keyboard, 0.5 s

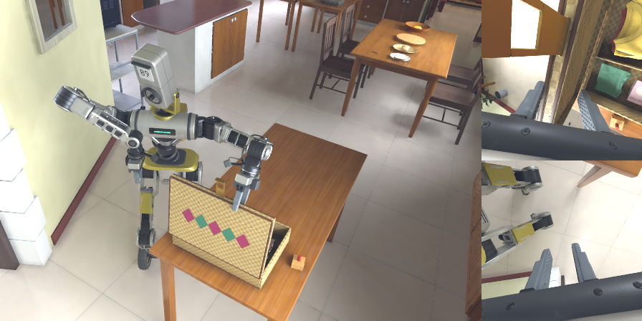R -369 1087 1272, 0 100 0, -1 0 -100, 32. L 66 915 954, -22 89 -40, 43 46 78, 52. Base. Camera 1287, 5 60 80, 100 -8 0

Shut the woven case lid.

L> d19 f3 w33 k1 x1
